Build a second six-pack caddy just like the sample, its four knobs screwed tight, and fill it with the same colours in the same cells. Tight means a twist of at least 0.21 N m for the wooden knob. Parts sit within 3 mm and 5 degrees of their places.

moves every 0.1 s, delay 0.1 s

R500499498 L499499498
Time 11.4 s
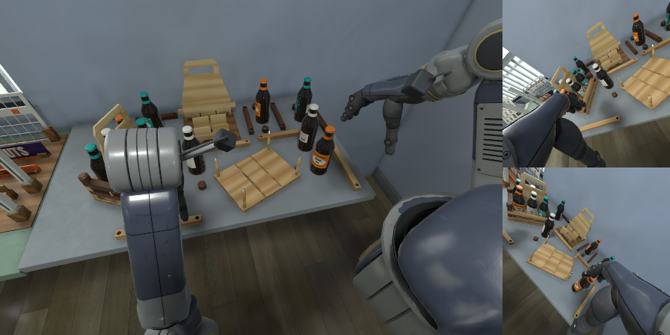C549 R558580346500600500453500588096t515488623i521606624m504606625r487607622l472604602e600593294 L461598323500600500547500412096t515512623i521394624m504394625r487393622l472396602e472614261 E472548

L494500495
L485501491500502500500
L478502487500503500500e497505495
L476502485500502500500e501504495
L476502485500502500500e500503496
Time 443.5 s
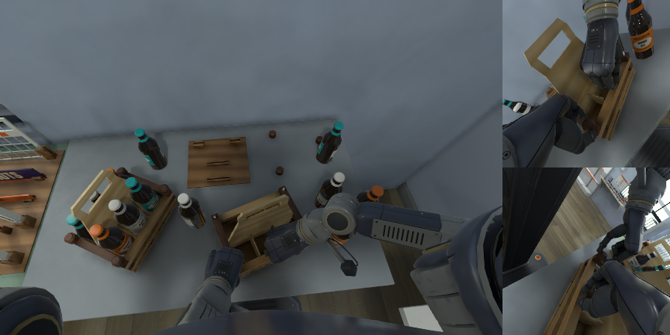C560 R518671283494599511409499459000t515536624i516557625m506544574r491540566l479539559e612595267 L489665271500600500479500402009t518468624i515433625m507455563r490457556l478458551e444598180 E494560

L501500500500502500500
Rt500499500 L501500500500502500500
L500499500500503500500
hold
L500500501499502500500
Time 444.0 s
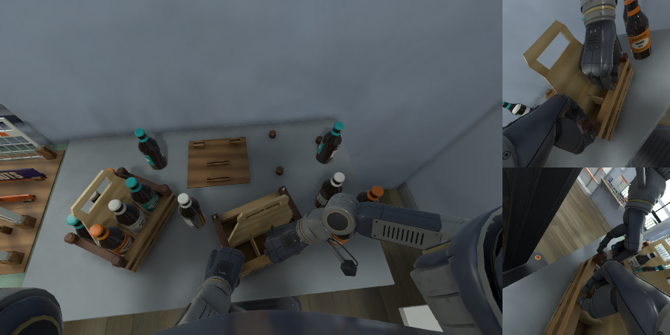C560 R518671283494599511409499459000t515536624i516557625m506544574r491540566l479539559e611595267 L489665271500600501476501403009t516468624i515433625m507455563r490457556l478458551e442598180 E494560

hold
L497499501500502501500
L497499501
R502508500 L497499501500501500500
L497499501500502500500
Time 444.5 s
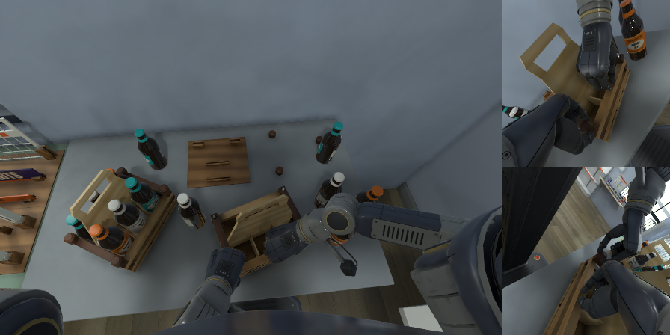C560 R517671283493599511409499459000t515536624i516558625m506544574r491540566l479539559e611596267 L489666271500600500474500403007t512467624i516435625m507455563r490457556l478458551e441599181 E494560

Rt500499501 L497499501500503501500t503465483i505535482
L497499501500503501500
Ri499504502 L497499501500503500500
Rt500498501 L497499502500503500500
Ri500503501
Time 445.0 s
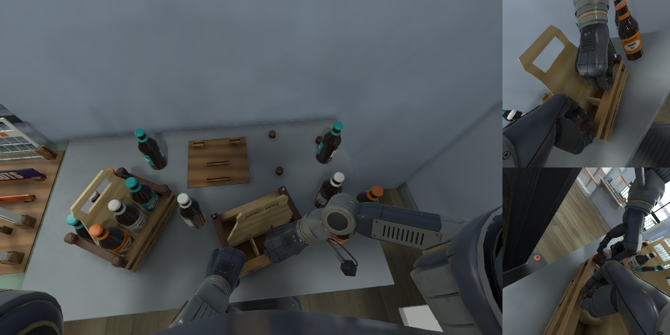C560 R517671283493599511409499459000t515537624i516558626m506544574r491540566l479539559e611596267 L489666271500600501469501405007t513467624i517436625m507455563r490457556l478458551e438601182 E494560

R502507500 Lt504465483i505534483
L497499501500500501500
Rt499497501
hold
Lt503472489i504527489
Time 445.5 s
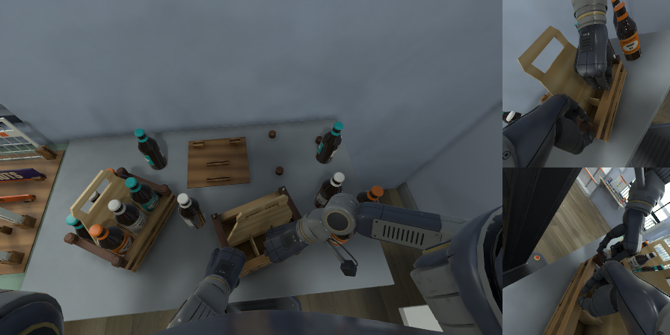C560 R517671283494599511409499459000t515537625i516558626m506544574r491540566l479539559e611595267 L489666271500600500468500405007t513467624i516436625m507455563r490457556l478458551e438601182 E494560

Lt501490497i501510497
Rt499496500 Lt500501500i499499500
Ri500502500 Lt499502500i498498500
Lt499503500i499498500
R502507501 Lt499503500i500497500
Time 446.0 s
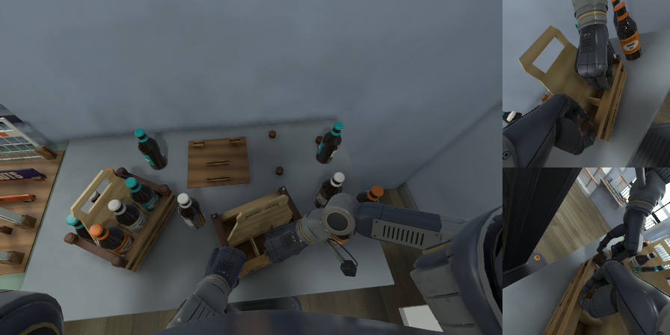C560 R517671283494599511409499459000t515536624i516558625m506544574r491540566l479539559e611596267 L489665271500600501468500405012t514471624i516432625m507455563r490457556l478458551e438601182 E494560

R502508501 Lt500514500i499488500m500501505r500502504l500502504
Lt501514500i499486500m500500506r500501504l500501503
Lt501509500i499493500m500500506r500502507l501502506
Ri500502501 Lt501502500i500501500m500500506l501501503
Lr500500504l500500502
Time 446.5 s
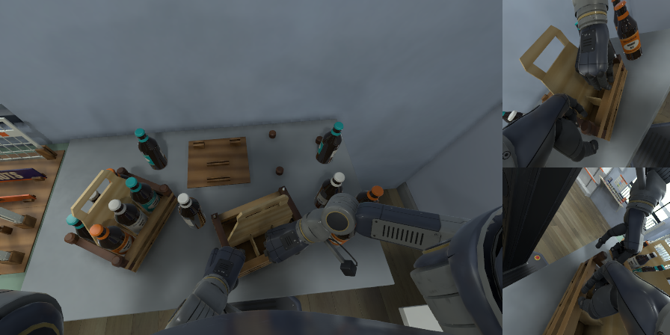C560 R517671283494599511409499459000t515536624i516558625m506544574r491540566l479539559e611596268 L489665271499600501468500405031t514484624i515420625m507455569r490459562l478460556e438601182 E494560

Lm500501504r500500502l500500502
Rt500498501 Lr500500502
hold
Lr500500502l500500502
Rt500498501 Lr500500501
hold
R502507501t500498501 Ll501500500
Rt500498501
hold
Ri499501501
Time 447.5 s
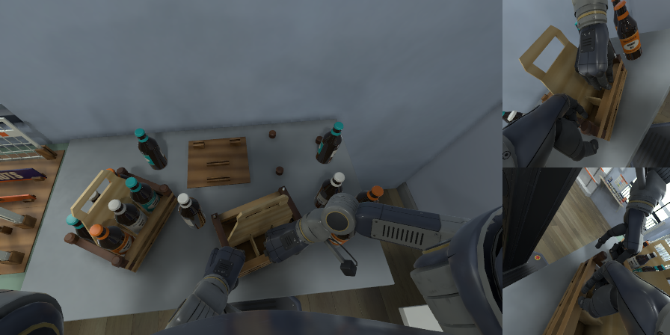C560 R517671283494599511409499459000t515537625i516558626m506544574r491540566l479539559e611596268 L489665271499600500468500405028t515483624i515423625m507456574r490460566l479461559e438601182 E494560

hold
Ri500501501
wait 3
L500500501500503500500
Ri500503500 L500500501500506500500
Rt501498500 L500500501500507500500
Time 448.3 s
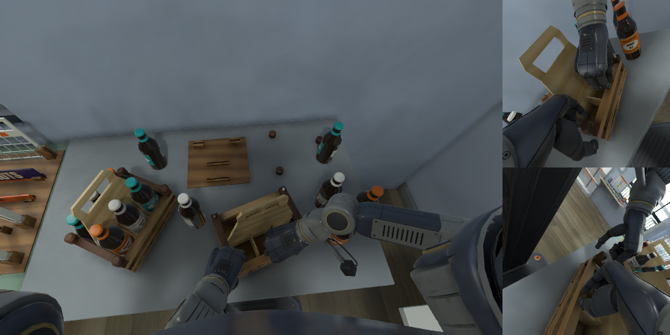C560 R517671283494599511409499459000t515536625i516557626m506544574r491540566l479539559e611596268 L489665271499600500467500406028t515483624i515423625m507456574r490460566l479461559e437601183 E494560

L499500500500506500500
Ri500502500 L499499500500506500500
L500499500500507500500
L500500500500507500500
L500500500500506500500
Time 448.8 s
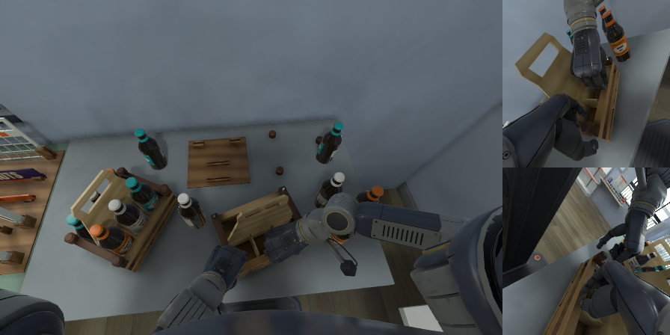C560 R517671283494599511409499459000t515536624i516558625m506544574r491540566l479539559e611596268 L489665271499600501454500411028t515483624i515423625m507456574r490460566l479461559e429604187 E494560

L500500500500506500500
L500500500500507500500
L499501500500507500500
L500500500499506500500
hold
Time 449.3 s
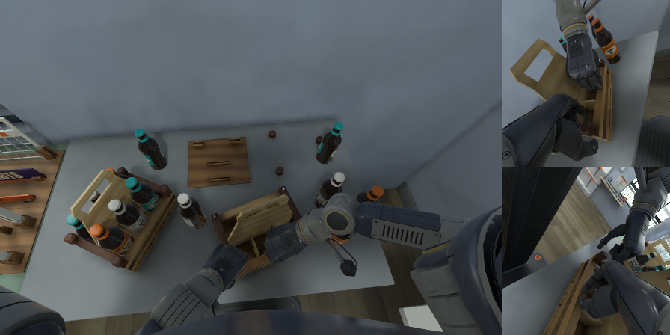C560 R517671283494599511409499459000t515536624i516558625m506544574r491540566l479539559e611596268 L489665271499600501443500418028t515483624i515423625m507456574r490460566l479461559e423607191 E494560

Ri499501501 L500500500500501500500
hold
hold
Rt501499500 Lt501496500i500504500
Lt501495500i500505500
Lt500495500i499505500
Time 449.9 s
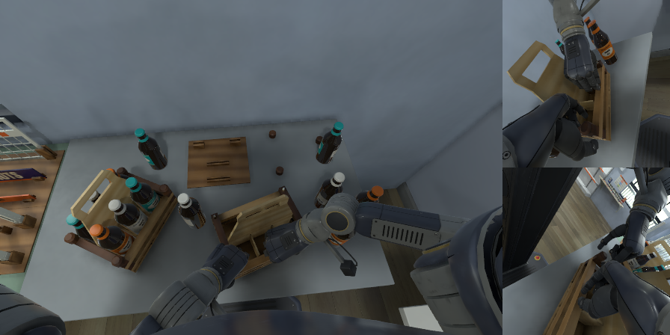C560 R517671283494599511409499459000t515535624i516557626m506544574r491540566l479539559e611596268 L489665271499600501441500419027t515482624i515424625m507456574r490460566l479461559e423607192 E494560

Rt501500500 Lt500496500i500505500
R503508501 Lt500496500i500505500
Lt500496500i500506500
Rt501501500 Lt500496500i500505500
Lt500496500i500506500
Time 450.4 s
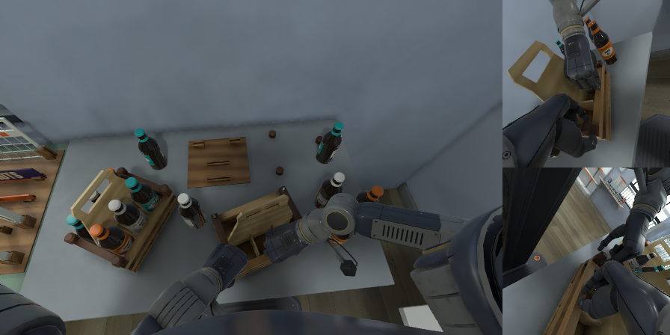C560 R517671283493599511409499459000t515535624i516557626m506544574r491540566l479539559e611596267 L489665271499600500442500419015t515475624i515433626m507456574r490460566l479461559e423607191 E494560

Rt501502501i500503500 Lt500496500i500501500
Ri499503500 Lt500496500
Lt500494499i501510498
Rt501500500 Lt502480493i504524492m500500497r500500498l500500498
R501507500 Lt504467486i507536484r500500497
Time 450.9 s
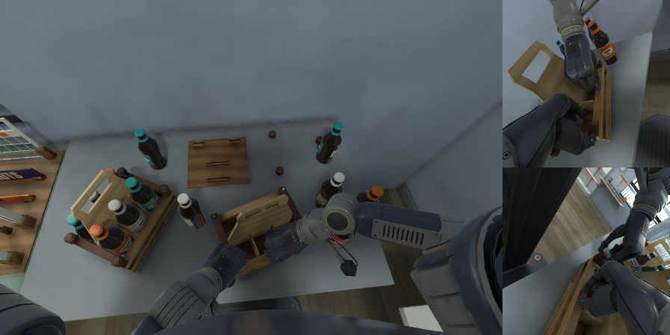C560 R517671283494599511409499459000t515538625i516559626m506544574r491540566l479539559e611595268 L489665271499600500442500419012t515472625i515434626m507456574r490460566l479461559e423607192 E494560

Rt501499500 Lt504463483i508539480m500500497l500500497
Rt501499500 L499500500t504463483i508539480m500500497r500500497
Ri500500501 Lm500500497r500500497l501499498
Rt501499500 Lm500500497l501499498
Rt501499500 Lm500500497r500500497l500499498
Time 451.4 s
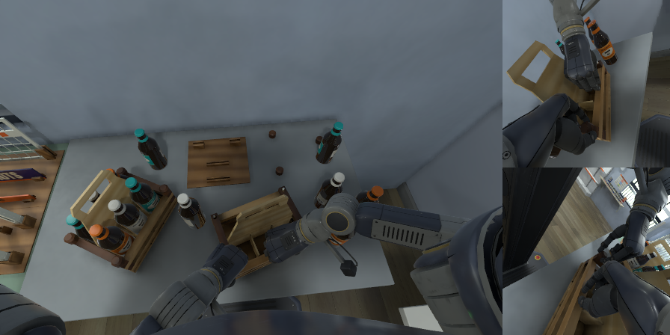C560 R517671283494599511409499459000t515537624i516558626m506544574r491540566l479539559e611596267 L489665271500600501442500419007t518469624i515437626m507456569r490460561l479460555e423607191 E494560

Ri500501500 L499500500
R503507501 Lm500500497r500499497l500500498
hold
Lm500500497r500499498l500499498
R502508501
hold
Lt501466483m499499499r500499499l500500499
hold
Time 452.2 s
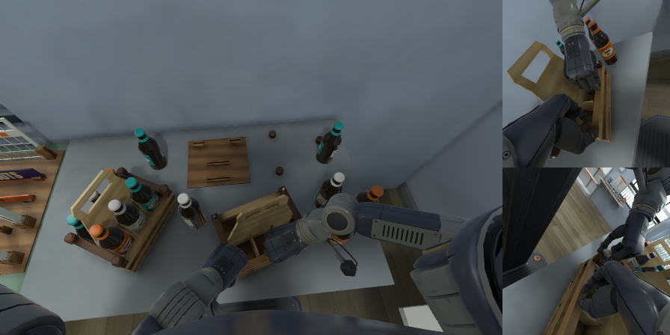C560 R517671283494599511409499459000t515536624i516557625m506544574r491540566l479539559e611596268 L489665271500600501442501419007t519468624i515437626m506455563r490458556l478459551e423607191 E494560

L500499500500500500500
hold
Rt502500501 Lt500469485i507536482r500499499
Lt500468485i507537481
Lt501466484i508538480
hold
R502507501 Lt501466483
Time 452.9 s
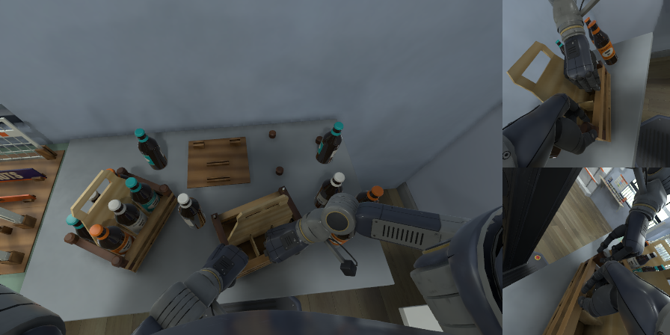C560 R517671283494599511409499459000t515537625i516558626m506544574r491540566l479539559e611596268 L489665271500600501442501419006t520467624i515437626m506455563r490457556l478459551e423607191 E494560

L499499500500500500500
hold
Rt502498500
Ri500499500
hold
L499499500500500500500
hold
R503508501
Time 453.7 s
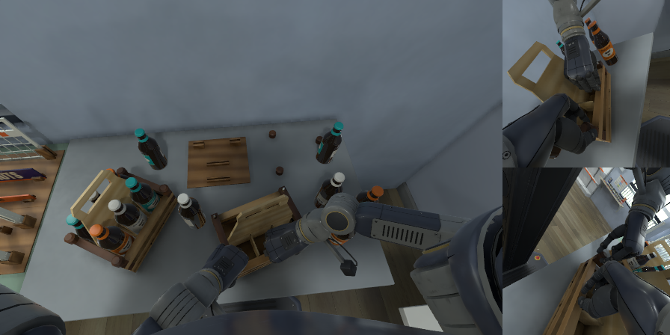C560 R517671283494599511409499458000t515536624i516557626m506544574r491540566l479539559e611596268 L489665271500600502442502419005t521466623i515437625m506455563r490457556l478459551e423606191 E494560

hold
hold
L499499500499501500500
L499499500499503500500
L500499500500504500500
L500499500500504501500
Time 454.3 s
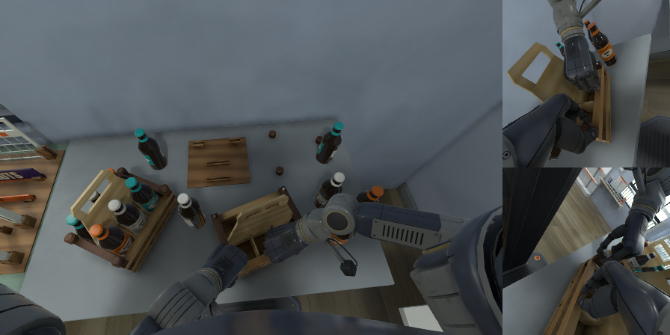C560 R517671283494599511409499458000t515536624i516557626m506544574r491540566l479539559e611596267 L489666271501600502439502421005t522466623i515438625m506455563r490457556l478459551e422607192 E494560

L499499500499504501500
L498500500499504501500t498479489i506527484
Rt501499501 L498500501500504500500
L499500500500500500500t492510506i498491503m500501512r500503511l501502509
Ri500499499 Lt492507506
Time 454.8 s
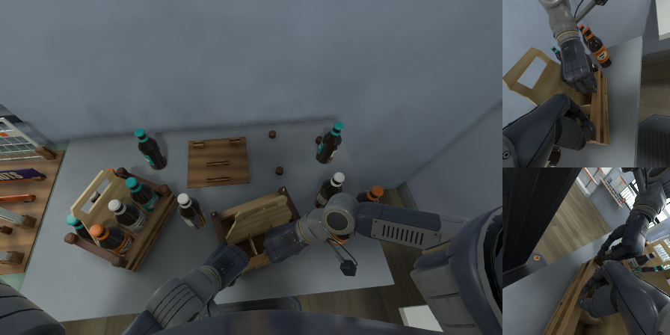C560 R517671283493599511409498459000t515537624i516558626m506544574r491540566l479539559e611596267 L490665271501600502434502425000t523454619i517448623m506455563r490457556l478459551e419608194 E494560

Lt493505504
Lt496499502
Rt501497501i500499500 Lt498491496i502512496m500500499r500500499l500500499
Ri500499500 Lt500479490i505525490m500500497r500500497l500500497
Rt502496501 Lt499485492i503518493l500500498
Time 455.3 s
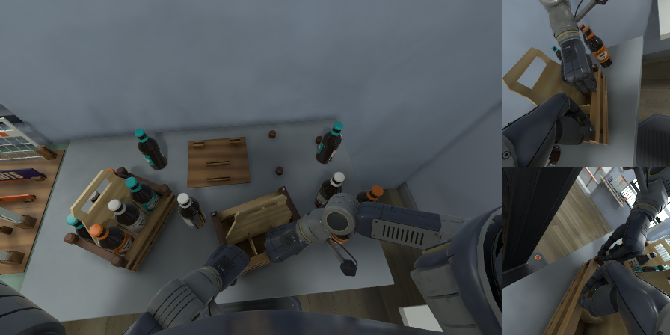C560 R517671283494599511409499459000t515538624i516557625m506544574r491540566l479539559e611596268 L490665271500600501436501424000t519455623i516445624m506456573r490460565l479461558e420608194 E494560

Rt502495501 Lt497504499i500499499m500500499r500500499l500501500
Lt496523501i499483501m500500502r500500502l500500502
Lt496528502i499478502l500500502
Rt502495501 Lt496527502r500500502
Ri500500501 L500500500
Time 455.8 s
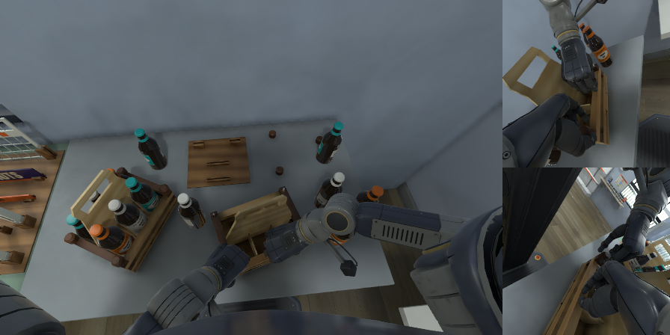C560 R517671283494599511409499459000t515537624i516557625m506544574r491540566l479539559e611596268 L490665271500600502436501423024t516480624i516426626m506456574r490460566l479461559e420608194 E494560

Rt502495501 Lt499504500
Ri500501501 Lt500499500
hold
Ri499503500
Ri499504500
Ri499504501
Ri499504501
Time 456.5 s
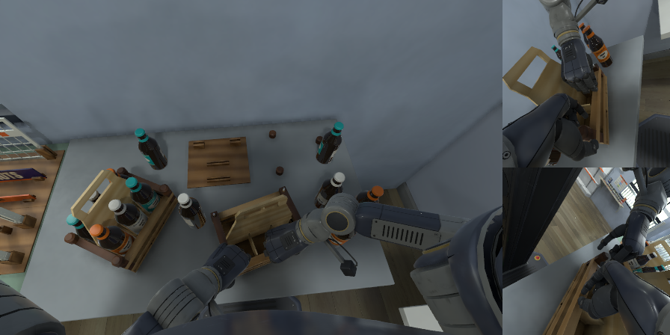C560 R517671283494599511409499458000t515537624i516556625m506544574r491540566l479539559e611596268 L490665271500600502436501424028t515483624i515424626m506456574r490460566l479461559e420608194 E494560

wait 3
Ri499505502
hold
Rt503496502
hold
Ri499506502
Ri499506501
R502508501i499507501
hold
hold
R502507501 L500500500500499500500
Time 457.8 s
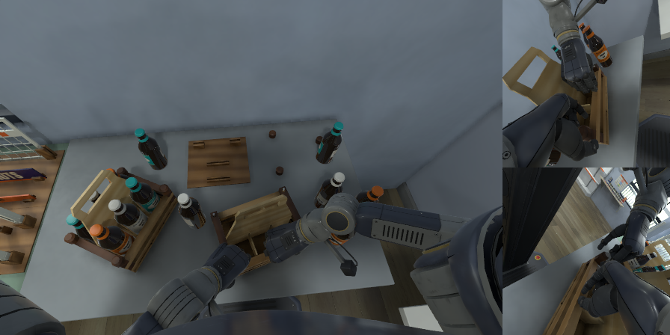C560 R517671283494599511409499459000t515537624i516557625m506544574r491540566l479539559e611595268 L490665271500600502436501424028t515483624i515424626m506456574r490460566l479461559e420608194 E494560

L500500500500496500500
Rt502494501 L499500500500493500500
L500501500500491500500
L500501500500490500500
Rt502494502 L500500500500490500500
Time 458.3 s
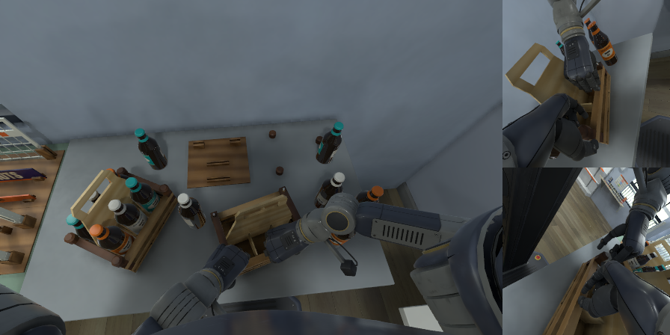C560 R517671283494599511409499458000t515537624i516557625m506544574r491540566l479539559e611595268 L490665271500600502445501417028t515483624i515424626m506456574r490460566l479461559e426606189 E494560

Ri499507502 L500500500500491500500
L500500500500491499500
R502508501 L499500501500490499500
L499500500500490500500
R502507500t502493501 L500500500500491500500
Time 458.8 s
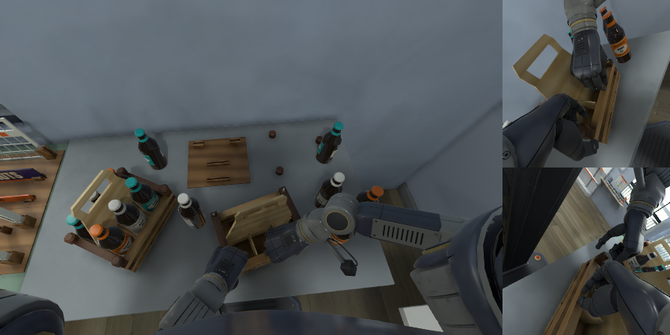C560 R517671283494599511409499458000t515537624i516557625m506544574r491540566l479539559e611595268 L490665271500600502461502408028t515483624i515424626m506456574r490460566l479461559e435602183 E494560

L500500500500491500500
L500500501500491500500
R502507501 L500500500
hold
hold
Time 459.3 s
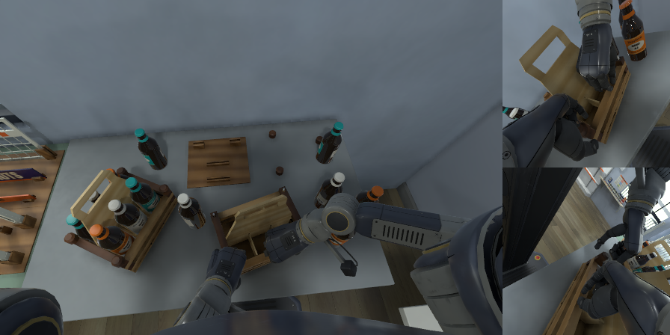C560 R517671283494599511409499459000t516536624i516557625m506544574r491540566l479539559e611595268 L490665271500600501474501404028t515483624i515424626m506456574r490460566l479461559e442599180 E494560

Rt501495502
R500500500500500500500
R501501500i499508502
R501502502500501499500i499503500 L500499500500499500500
R498502505499503497500t500499500i500497499
